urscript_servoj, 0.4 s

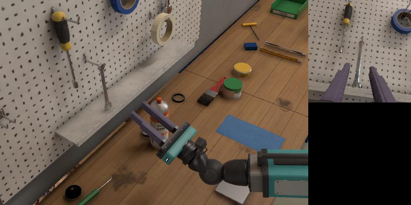R joints -24 79 14 34 41 143, 775 215 1199, 92 0 39, 0 -100 0, 42. Torso joints 678. Camera 290 807 1890, 45 -61 -65, -82 -58 -2
servoj([-0.4211, 1.3758, 0.014, 0.5998, 0.7226, 2.4973])
rq_move(171)
set_torso([0.678])

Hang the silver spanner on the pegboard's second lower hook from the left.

halt
